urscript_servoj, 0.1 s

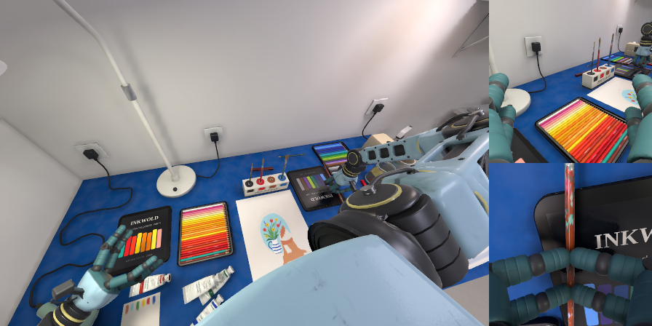R joints 33 103 -90 89 110 -36 -84, 210 -612 12, 0 0 -100, 51 86 -1, 0, tips 19 -7 108, 19 7 108, -19 7 108, -19 -7 108. L joints -27 50 -9 119 142 -41 -17, 366 117 193, 38 -93 0, -93 -38 0, 112, tips 19 66 131, 19 -66 131, -19 -66 131, -19 66 131. Torso joints 699. Base. Head -34 49. Camera 116 -45 657, 54 -37 -75, -56 -83 0
servoj([0.5688, 1.7911, -1.5632, 1.5466, 1.9194, -0.6201, -1.4599]) # right
rq_move(255) # right
set_thumb([0.019, -0.007, 0.108]) # right
set_index([0.019, 0.007, 0.108]) # right
set_middle([-0.019, 0.007, 0.108]) # right
set_ring([-0.019, -0.007, 0.108]) # right
servoj([-0.4665, 0.8774, -0.1497, 2.0834, 2.4720, -0.7193, -0.3015]) # left
rq_move(0) # left
set_thumb([0.019, 0.066, 0.131]) # left
set_index([0.019, -0.066, 0.131]) # left
set_middle([-0.019, -0.066, 0.131]) # left
set_ring([-0.019, 0.066, 0.131]) # left
set_torso([0.699])
set_base([0.000, 0.000, 0.0000])
set_head([-0.5986, 0.8516])

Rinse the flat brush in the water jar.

servoj([0.5661, 1.8094, -1.5820, 1.5693, 1.9254, -0.5995, -1.5181]) # right
set_thumb([0.019, -0.006, 0.107]) # right
set_index([0.019, 0.005, 0.107]) # right
set_middle([-0.019, 0.005, 0.107]) # right
set_ring([-0.019, -0.005, 0.107]) # right
set_base([0.000, 0.000, -0.0001])
